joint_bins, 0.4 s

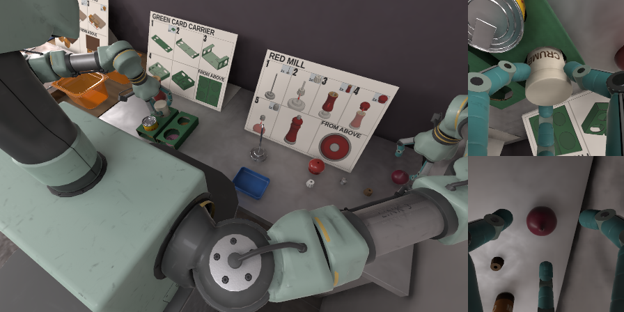R joints 98 50 -116 53 -101 79 -89, 616 -529 99, 18 -8 -98, -38 -93 1, 79, tips 0 -48 147, 41 24 146, -41 24 147. L joints 64 71 -70 122 -136 93 110, 442 345 76, 25 -7 -97, 6 100 -6, 42, tips 0 30 146, 23 -14 146, -26 -16 146. Torso joints 329. Base. Camera -10 -242 682, 51 29 -81, 50 -87 0

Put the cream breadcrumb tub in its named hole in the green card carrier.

128 128 128 128 128 128 128 142 128 128 128 128 128 128 128 128 128 127 128 128 128 128 127 128 85 128 141 132 142 120 134 113 118 134 128 128 128 128
